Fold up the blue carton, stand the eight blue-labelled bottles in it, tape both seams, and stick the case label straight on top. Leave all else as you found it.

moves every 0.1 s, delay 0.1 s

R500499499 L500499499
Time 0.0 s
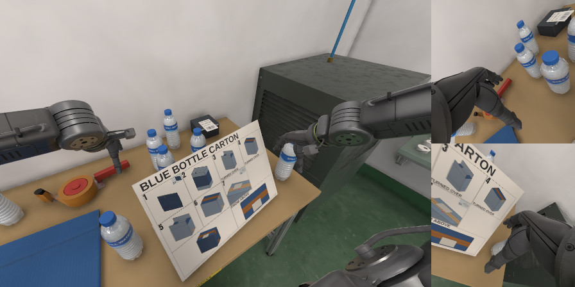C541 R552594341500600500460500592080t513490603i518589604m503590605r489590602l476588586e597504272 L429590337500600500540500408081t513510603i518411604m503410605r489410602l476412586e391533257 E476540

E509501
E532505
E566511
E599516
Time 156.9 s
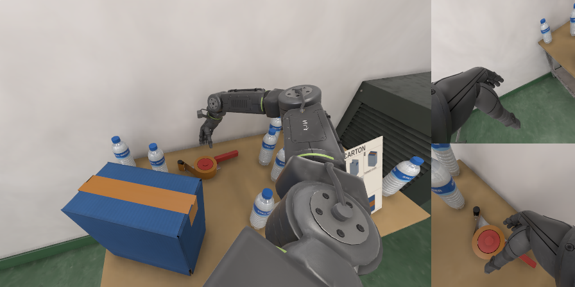C542 R486624390495585447457546578080t512489603i518589604m503590606r489589602l477587586e551556345 L361566246500600500550500413081t511510603i518413605m503414606r489411603l476414587e393544157 E450541

R441459463472524513500 Li500499500
R444457462470523511500
R447455460469521509500 Lt501499500
R449452459467520508500
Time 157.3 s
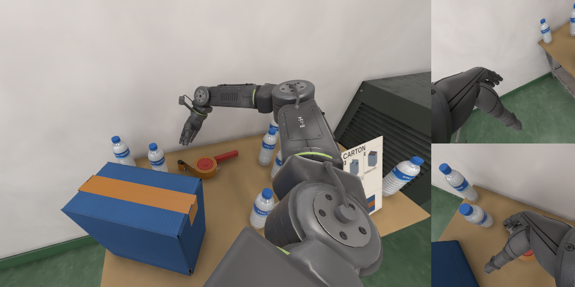C542 R465611378466563430470563571080t512489603i518589604m503590606r489590602l477588586e546553346 L361565246500600500550500413081t512511603i518411604m503411606r490410602l476412586e393544157 E450541

R453450457465518506500e484490502
R456448456464517504500
R460446455462515501500
R463445453461513499500
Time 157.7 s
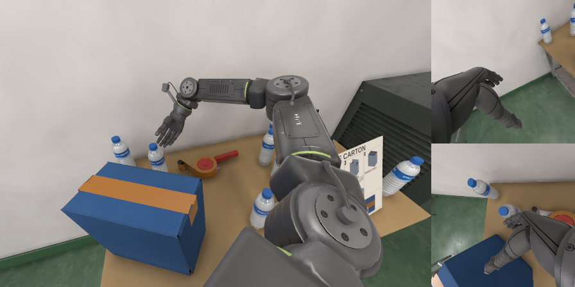C542 R448594364446531422478585549080t512489603i518589604m503590606r489590602l477588586e542551347 L361565246500600500550500413081t513510603i518411604m503411606r490410602l476412586e393544157 E450541

R468445453461510497500e484498502
R472447455462508496500e486505502
R478454462467506496500e488509502
R484464469474504496500e490512502
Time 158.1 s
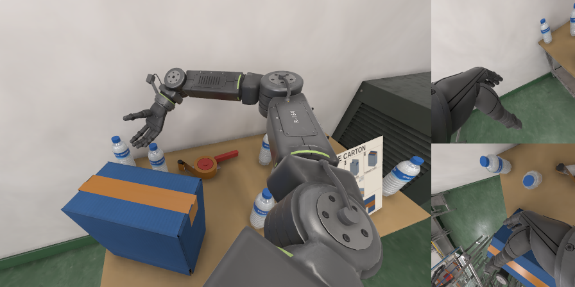C542 R436575349436498423485598511080t512489603i518589604m503590606r489590602l477588586e537549347 L361565246500600500550500413081t513510603i518411604m503411606r490410602l476412586e393544157 E450541

R491477481484502498500e494510501
R497488490491501499500
hold
hold
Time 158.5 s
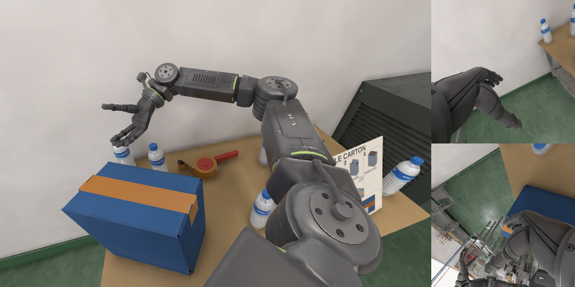C542 R431566341433483428488599488080t512489603i518589604m503590606r489590602l477588586e535552348 L361565246500600500550500413081t513510603i518411604m503411606r490410602l476412586e393544157 E450541

hold
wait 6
R501498499 L501497499
R501492499e498493500 L501492499e499493502
R501485499e498485500 L501484499e499485502
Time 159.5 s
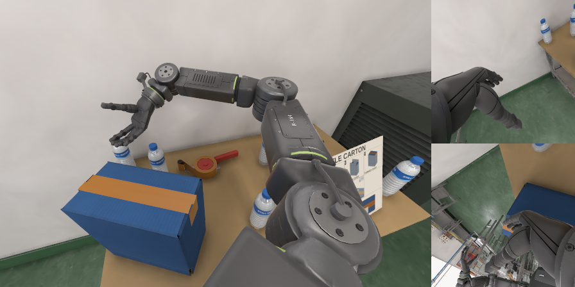C542 R431565341432482428488598487080t512489603i518589604m503590606r489590602l477588586e535552348 L361565246500600500550500413081t513510603i518411604m503411606r490410602l476412586e393544157 E450541

R501476499e498478500 L501476500e499477502
R501469499e498474500 L501470499e499473503
R501469499e498474500 L501470499e499473503
R501472500e498475500 L501473499e499475502
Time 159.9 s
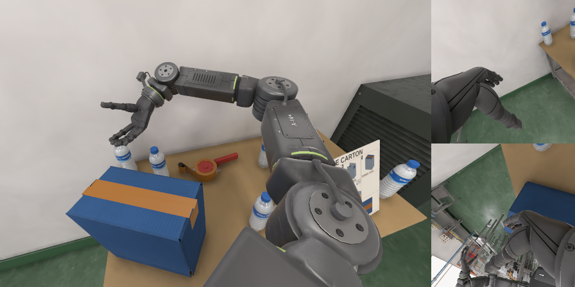C542 R431565341432482428488598487080t512489603i518589604m503590606r489590602l477588586e535552348 L361564246500600500550500413081t513510603i518411604m503411606r490410602l476412586e393544157 E450541

R501473500e498474500 L501473499e499474502
R501474499e498474500 L501474499e499474501
R501472499e498472500 L501471499e499472501
R501470499e498471500 L501470499e499471502
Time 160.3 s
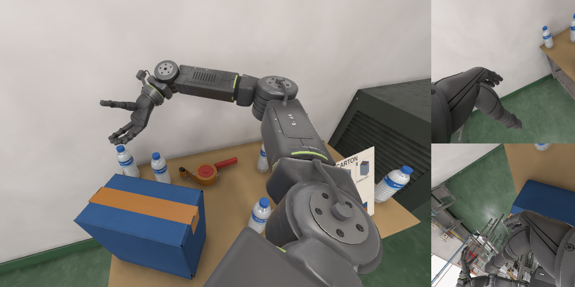C542 R431564341432482428488598487080t512489603i518589604m503590606r489590602l477588586e535552348 L361564246500600500550500413081t513510603i518411604m503411606r490410602l476412586e393544158 E450541

R501471499e498472500 L501470499e499471502
R501471499e498472500 L501471500e499471502
R501471499e498472500 L501471500e499471501
R501471499e498471500 L501471500e500470501
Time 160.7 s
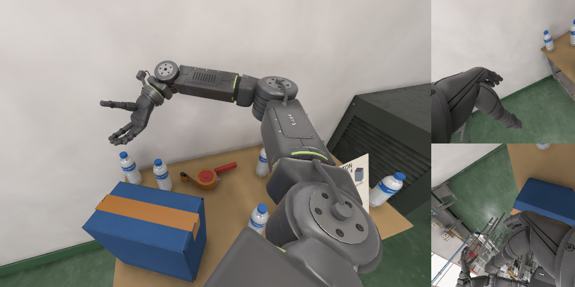C542 R431564341432482428488598487080t512489603i518589604m503590606r489590602l477588586e535552348 L361564246500600500550500413081t513510603i518411604m503411606r490410602l476412586e393544158 E450541

R501473499e498473500 L501473499e500473501
R501476499e498476500 L501477499e500476501
R501482499e498480500 L501482499e499480500
Re499486500 Le499487500
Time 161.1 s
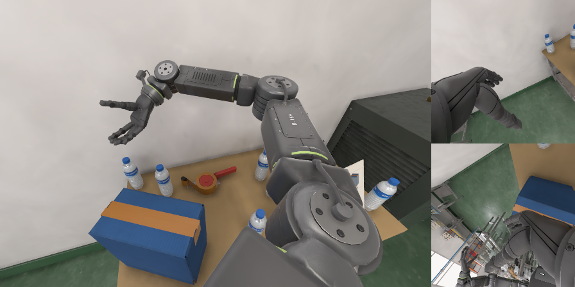C542 R431564341432482428488598487080t512489603i518589604m503590606r489590602l477588586e535551348 L361563246500600500550500413081t513510603i518411604m503411606r490410602l476412586e393543158 E450541

hold
hold
hold
hold
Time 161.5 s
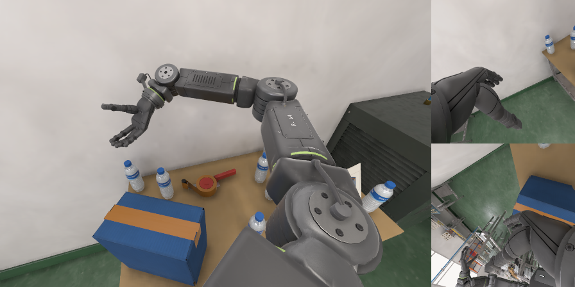C542 R431566341432482428488598487080t512489603i518589604m503590606r489590602l477588586e535552348 L361566246500600500550500413081t513510603i518411604m503411606r490410602l476412586e393545157 E450541

hold
B500502497
B499507489
B498513479
B497519470
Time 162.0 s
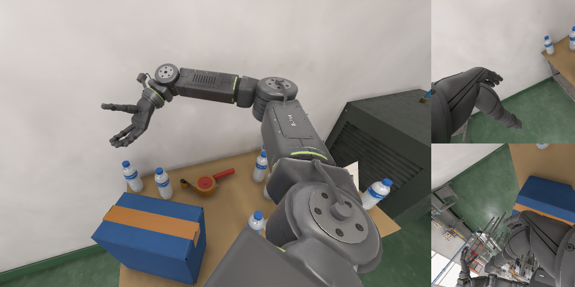C542 R431566341432482428488598487080t512489603i518589604m503590606r489590602l477588586e534552348 L361565246500600500550500413081t513510603i518411604m503411606r490410602l476412586e393545156 E450541

B496525461
R500498497 B495531453
B495535445
B495539438
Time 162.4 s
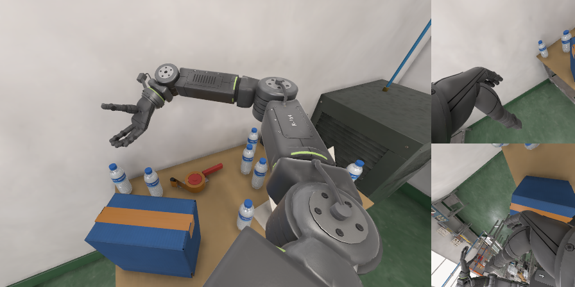C542 R431566341432482428488598487080t512489603i518589604m503590606r489590602l477588586e533552349 L361565246500600500550500413081t513510603i518411604m503411606r490410602l476412586e395545156 E450541

B494544432
B494547427
B494550422
B495552419
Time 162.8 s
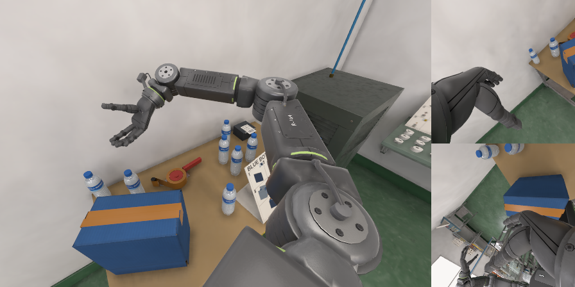C542 R431566341432482428488598487080t512489603i518589604m503590606r489590602l477588586e533552350 L361565246500600500550500413081t513510603i518411604m503411606r490410602l476412586e395545156 E450541

B494553418
B494553417
B494553417
B495552418
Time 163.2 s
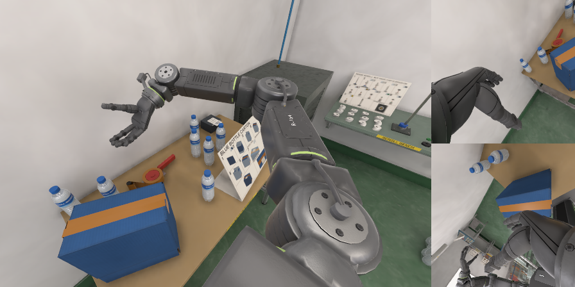C542 R431566341432482428488598487080t512489603i518589604m503590606r489590602l477588586e532552351 L361566246500600500550500413081t513510603i518411604m503411606r490410602l476412586e396545157 E450541

B494551420
B494549424
B494546429
B495542435
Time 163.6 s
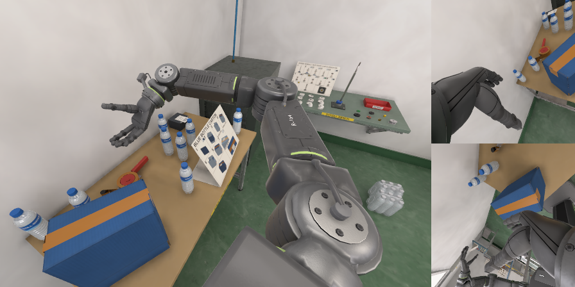C542 R431566341432482428488598487080t512489603i518589604m503590606r489590602l477588586e533552351 L361566246500600500550500413081t513510603i518411604m503411606r490410602l476412586e395545157 E450541

B495537441
B496533448
B496528456
B497523464
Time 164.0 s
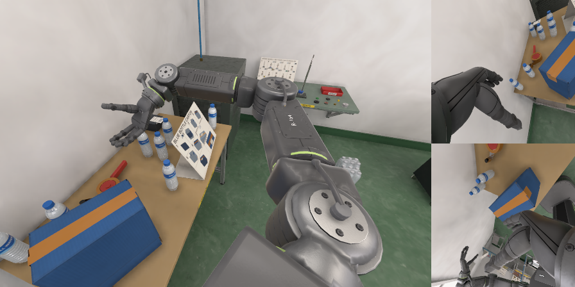C542 R431566341432483428488598487080t512489603i518589604m503590606r489590602l477588586e534552350 L361566246501600500550500413081t513510603i518411604m503411606r490410602l476412586e395545157 E450541

B497517473
B498511483
hold
hold
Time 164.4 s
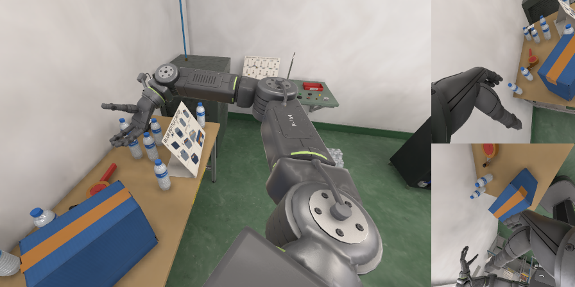C542 R431566341432483428488598487080t512489603i518589604m503590606r489590602l477588586e536552349 L361566246501600500550500413081t513510603i518411604m503411606r490410602l476412586e393545158 E450541

hold
hold
hold
hold
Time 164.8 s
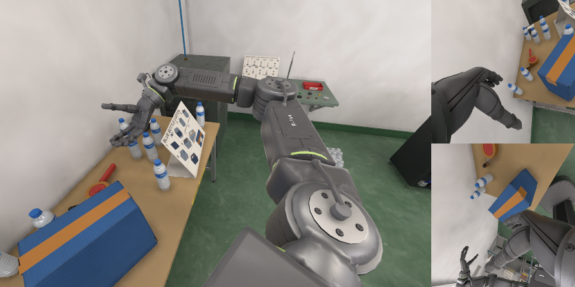C542 R431566341432482428488598487080t512489603i518589604m503590606r489590602l477588586e535552347 L361565246500600500550500413081t513510603i518411604m503411606r490410602l476412586e393545157 E450541

hold
hold
E503501
E519503
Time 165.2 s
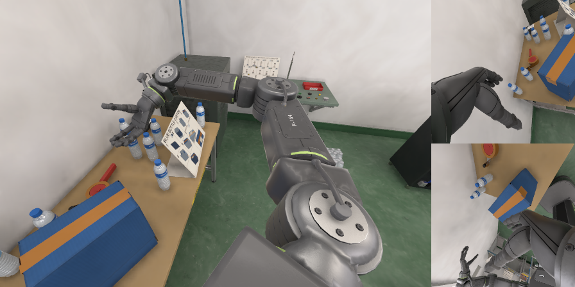C542 R431566341432482428488598487080t512489603i518589604m503590606r489590602l477588586e536552348 L361565246500600500550500413081t513510603i518411604m503411606r490410602l476412586e393545157 E450541

E549506
E584510
E613513
E630515
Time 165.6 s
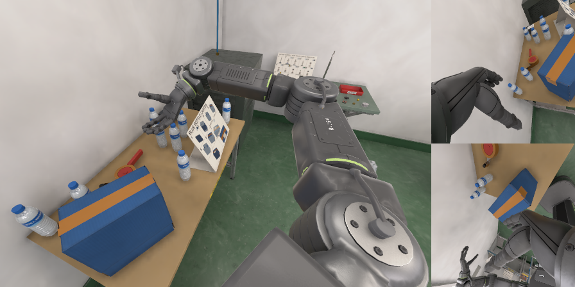C543 R458565353418482445486598490080t512489603i518589604m503590606r489590602l477588586e561552337 L368565276500600500529500404081t513510603i518411604m503411606r490410602l476412586e380544182 E463543

E632515
E619514
E591511
E555506
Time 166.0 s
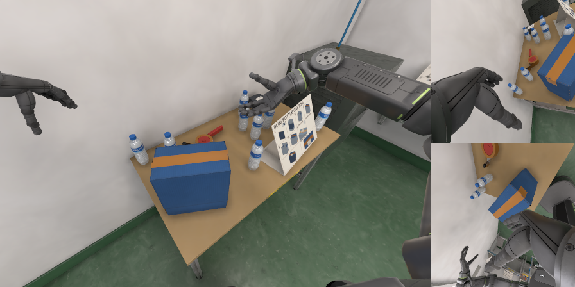C547 R528564357402482495483598499080t512489603i518589604m503590606r489590602l477588586e607550290 L411564337500600500476500403081t513510603i518411604m503411606r490410602l476412586e373543250 E493546

hold
hold
hold
hold
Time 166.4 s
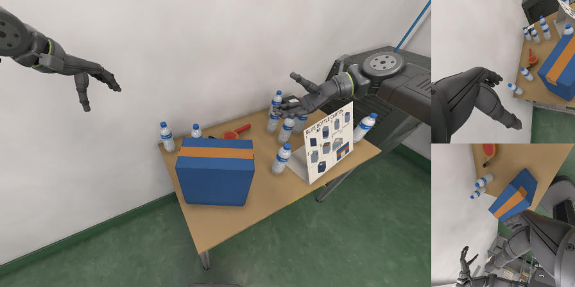C548 R545563352402482508482598501080t512489603i518589604m503590606r489590602l477588586e615550275 L426563348500600500463500407081t513510603i518411604m503411606r490410602l476412586e377543267 E501547

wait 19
L507507492493494495500
R501499498 L515515486486488490500
L521523481478482485500
R502500498 L523528480474478483500
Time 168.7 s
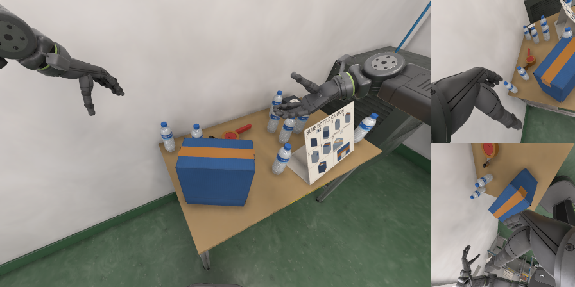C548 R545563352402482508483598501080t512489603i518589604m503590606r489590602l477588586e615550275 L429566345507599491470494405081t513510603i518411604m503411605r490410602l476412586e377543268 E501547

R502500498500501500500 L523531482471476481500
R502500498 L521532485471476480500
R502499498 L519533488471475480500
R502499498 L517533490471475480500
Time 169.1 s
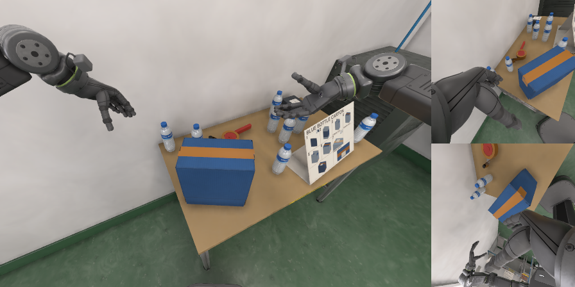C548 R545564352402482509482598501080t512489603i518589604m503590606r489590602l477588586e615550274 L438576339534588466492467406081t513510603i518411604m503411605r490410602l476412586e378545270 E501547

R502499498 L515533493470475480500
L514533496470476480500
R502499499500501500500 L512534501471476480500e504511508
R502499499 L510534505471475480500e505513510
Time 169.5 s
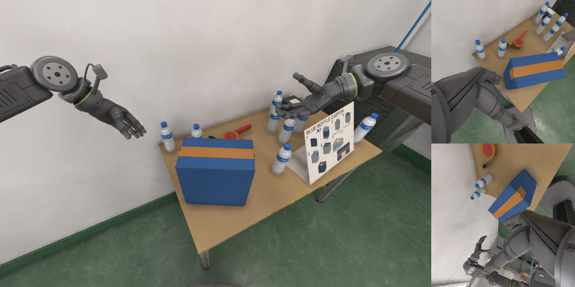C548 R546563351402483509483598501080t512489603i518589604m503590606r489590602l477588586e615550274 L444586336563562453505437423081t513510603i518411604m503411605r490410602l476412586e379549272 E501547

R502500498 L508535510471475480500
R502501498 L506534513471475480500
R502507498 L504535517471475481500
R502517498501501500500 L504534519471475481500
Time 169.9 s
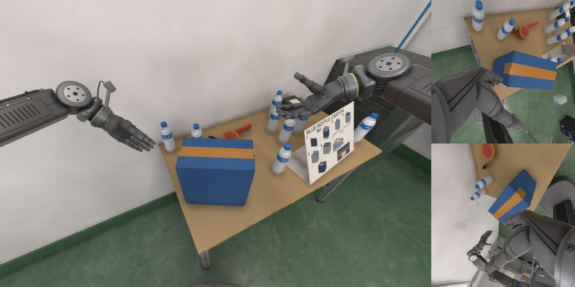C548 R547564351402483510483598501080t512489603i518589604m503590606r489590602l477588586e616550273 L447597340586529459506413450081t513510603i518411604m503411605r490410602l476412586e380554276 E501547

R502536498 L503533521472476482500
R502554498 L503530522474477483500
R501569498e497534503 L502526521479481485500
R501578498e495539503 L501520519483484488500
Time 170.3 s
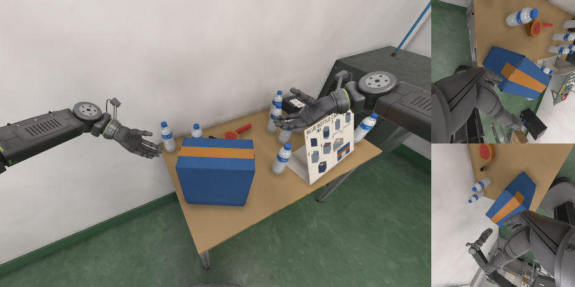C548 R547576351402482511482598502080t512489603i518589604m503590606r489590602l477588586e616554272 L449606348598500479496402481081t513510603i518411604m503411605r490410602l476412586e384562281 E501547

R501581498e492543504 L501516516487488491500e513520510
R501578498e489541505 L500513514489490492500e512521508
R501567497e489538504 L500511511491492494500e511520506
R500553497e489532503 L500508508493493495500
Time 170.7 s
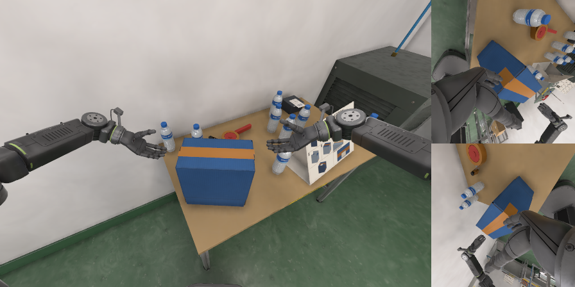C548 R548602351402482510482598502080t512489603i518589604m503590606r489590602l477588586e614567273 L449612354599487493486401495081t513510603i518411604m503411605r490410602l476412586e388569284 E501547

R500532498 L500505505495495497500
R500516498
hold
L500499499500500500500
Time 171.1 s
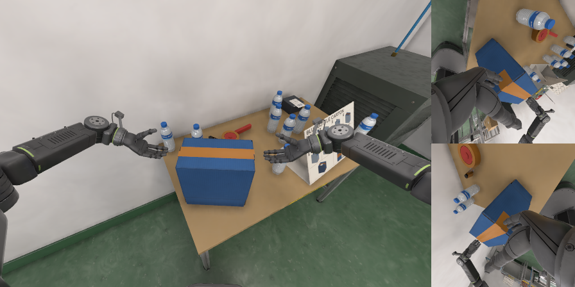C548 R548613351402482510482598502080t512489603i518589604m503590606r489590602l477588586e612576274 L449614357599483500483401500081t513510603i518411604m503411605r490410602l476412586e390573285 E501547

hold
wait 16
Lm500501500
Lm500512500
Lm500516501
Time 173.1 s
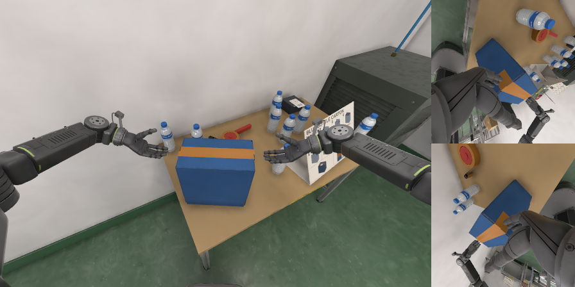C548 R548614351402482511483598502080t512489603i518589604m503590606r489590602l477588586e612576274 L449614357599483499483401500081t513510603i518411604m503411605r490410602l476412586e390573285 E501547

Lm499515500
Lm499513500
Lm500512500
Lm500511500
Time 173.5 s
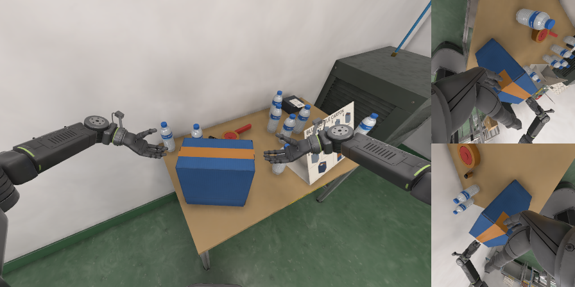C548 R548614351402482511483598502080t512489603i518589604m503590606r489590602l477588586e612576274 L449614357599483499483401500078t513510603i518411604m503429606r490410602l476412586e390573285 E501547

Lm501511499
Lm500508499
hold
Lm500502500
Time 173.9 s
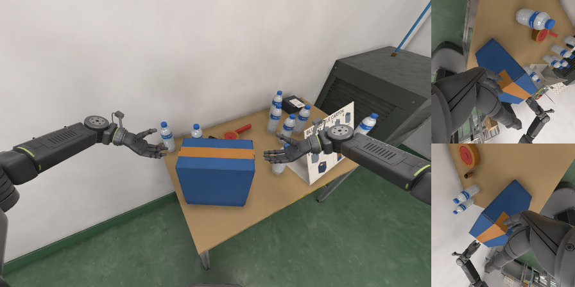C548 R548614351402482511483598502080t512489603i518589604m503590606r489590602l477588586e612576274 L449614357599483499483401500071t513510603i518411604m503443605r490410602l476412586e390573285 E501547

hold
hold
Rm500489500
Rm500484501
Rm500484500
